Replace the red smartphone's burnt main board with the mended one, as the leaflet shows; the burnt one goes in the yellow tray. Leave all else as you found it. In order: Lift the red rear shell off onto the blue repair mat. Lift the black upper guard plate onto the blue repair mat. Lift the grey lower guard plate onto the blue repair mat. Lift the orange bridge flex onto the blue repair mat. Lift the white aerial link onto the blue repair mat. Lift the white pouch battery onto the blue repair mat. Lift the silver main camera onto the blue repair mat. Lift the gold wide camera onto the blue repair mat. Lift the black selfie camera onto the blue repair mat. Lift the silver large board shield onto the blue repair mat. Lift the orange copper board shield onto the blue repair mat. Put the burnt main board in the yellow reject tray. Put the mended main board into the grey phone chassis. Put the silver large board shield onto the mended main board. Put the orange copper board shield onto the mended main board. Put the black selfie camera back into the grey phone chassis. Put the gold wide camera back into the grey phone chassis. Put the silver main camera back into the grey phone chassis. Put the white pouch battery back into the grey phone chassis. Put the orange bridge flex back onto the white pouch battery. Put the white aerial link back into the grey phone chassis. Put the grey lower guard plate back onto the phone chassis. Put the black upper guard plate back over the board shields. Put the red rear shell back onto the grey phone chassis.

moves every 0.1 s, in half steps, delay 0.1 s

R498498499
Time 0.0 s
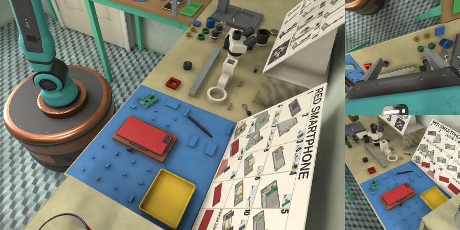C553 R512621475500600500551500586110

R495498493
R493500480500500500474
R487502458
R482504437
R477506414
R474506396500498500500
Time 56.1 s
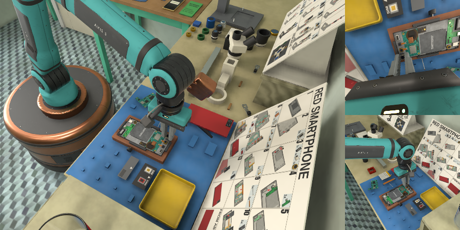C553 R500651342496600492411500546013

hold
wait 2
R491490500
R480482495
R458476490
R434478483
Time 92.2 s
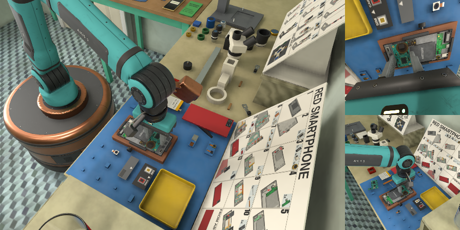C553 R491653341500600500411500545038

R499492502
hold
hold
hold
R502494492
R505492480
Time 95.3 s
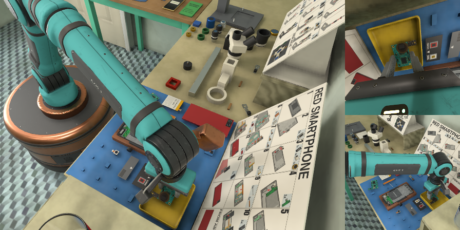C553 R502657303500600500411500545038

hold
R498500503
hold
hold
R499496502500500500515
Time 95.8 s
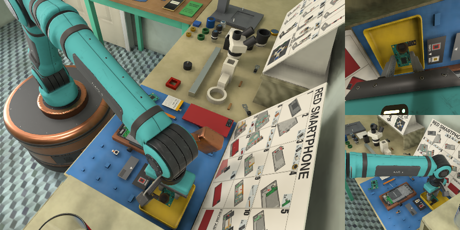C553 R502659303500600500411500545038

R499496502500500500506
hold
hold
hold
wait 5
R501484503
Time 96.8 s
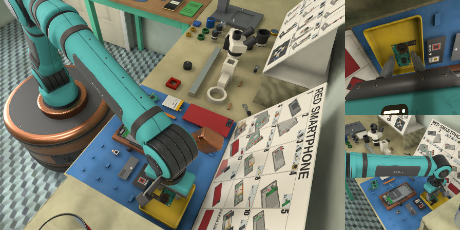C553 R502659303500600500411500545044

R499468506
R495446520500502500500
R490434542500506500500
R483438575500510500500
R475450605500514500505
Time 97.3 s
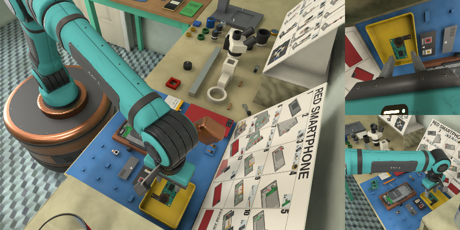C553 R501651307500600500412500547044

R470466623500514500500
R468476631500516500497
R468484631500516500500
R469490634500516500500
R469494634501516498500
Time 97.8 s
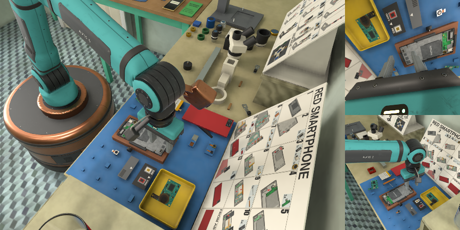C553 R494645334500600500418500557046

R467498633501516498500
R467502633501516498500
R468508631502516501500
R470514632502516501500
R470522627502516501500
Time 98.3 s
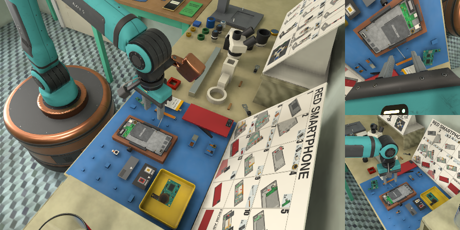C553 R488645363500600499426500567046

R470528614500514500500
R475536594501512498500
R483536564501508498500
R491532536
R496520516502502501500
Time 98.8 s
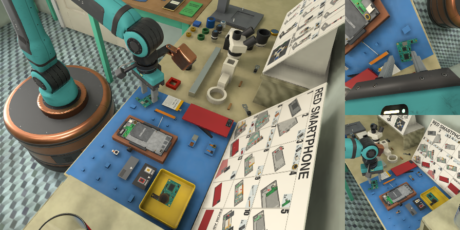C553 R483653385500600499433501574046

hold
hold
hold
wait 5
R499508502
R498516503
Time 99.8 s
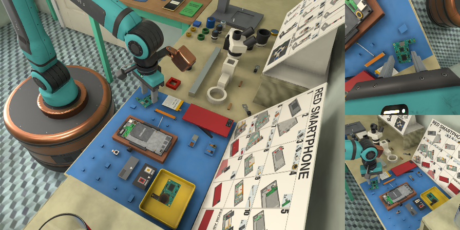C553 R483655386500600500433500574046

R496518503
R497514501
R497508501
hold
hold
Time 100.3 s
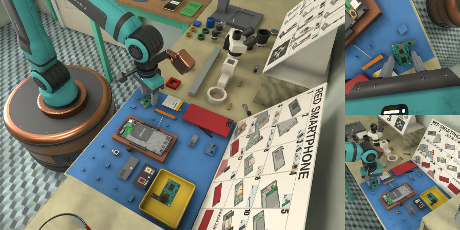C553 R482658386500600500433500574046

R500498500500500500494
hold
hold
R497498501498500499494
hold
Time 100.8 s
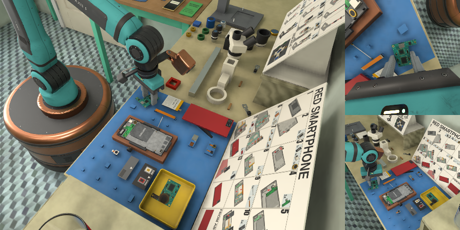C553 R483659386500600500433500574040

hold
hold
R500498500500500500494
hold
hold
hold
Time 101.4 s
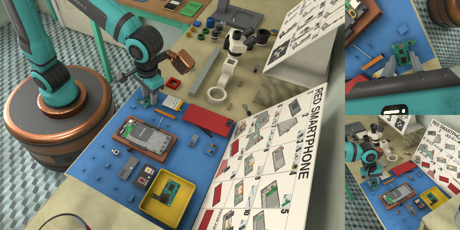C553 R482659386500600500433500574038

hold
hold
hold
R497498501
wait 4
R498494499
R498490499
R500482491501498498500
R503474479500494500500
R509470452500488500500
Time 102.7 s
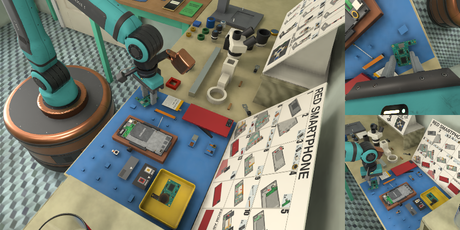C553 R482657386500600500433500574038

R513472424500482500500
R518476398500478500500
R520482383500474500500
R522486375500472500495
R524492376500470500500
